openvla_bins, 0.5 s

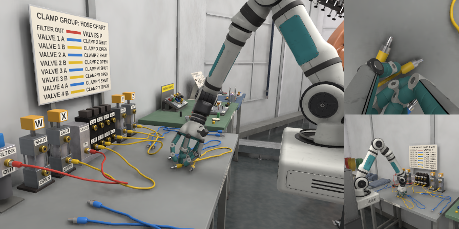R 39 170 947, -35 93 -10, -75 -22 62, 23, tips 0 -16 147, -20 7 93, 16 21 146, -9 13 147, 12 4 124. Base. Camera 393, 1 -98 -22

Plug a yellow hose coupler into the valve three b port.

128 133 129 128 128 128 37 128 128 128 128 128 128 128 128 128 128 128 128 128 128 128 128 128 128
